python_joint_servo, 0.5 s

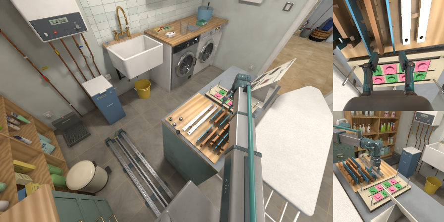R joints -27 93 153 160 0 -92 34, 740 349 929, 0 0 -100, 13 99 0, 50. Torso joints 630. Base. Camera 6 225 1613, 42 45 -79, 73 -68 0
arm.servo_j([-0.468, 1.618, 0.153, 0.160, 0.002, -1.613, 0.599])
arm.gripper.move(0.050)
torso.move(0.630)
base.move(0.000, 0.000, 0.000)

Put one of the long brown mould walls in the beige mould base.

arm.servo_j([-0.463, 1.651, 0.089, 0.095, 0.007, -1.655, 0.507])
